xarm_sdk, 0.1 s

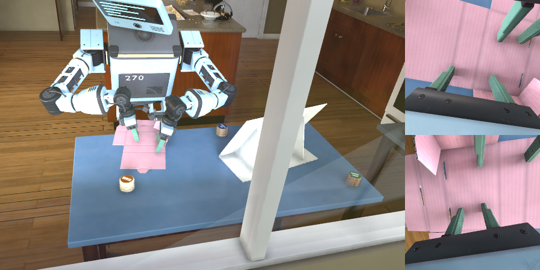R 435 -72 16, 0 26 -97, 100 0 0, 40. L 516 18 16, -5 -34 -94, -99 16 0, 80. Base. Camera 1790 -167 882, -81 25 -53, 24 97 8
right.set_servo_cartesian([434.8, -72.5, 15.9, 179.9, -14.9, 89.9])
right.set_gripper_position(308)
left.set_servo_cartesian([516.3, 18.3, 16.4, -180.0, -20.2, -99.1])
left.set_gripper_position(616)
base.move(0.0, 0.0, 0.0)

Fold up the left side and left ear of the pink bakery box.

right.set_servo_cartesian([434.1, -71.9, 10.9, 180.4, -15.1, 89.9])
right.set_gripper_position(309)
left.set_servo_cartesian([515.4, 16.5, 10.3, -180.1, -20.3, -99.0])
left.set_gripper_position(618)
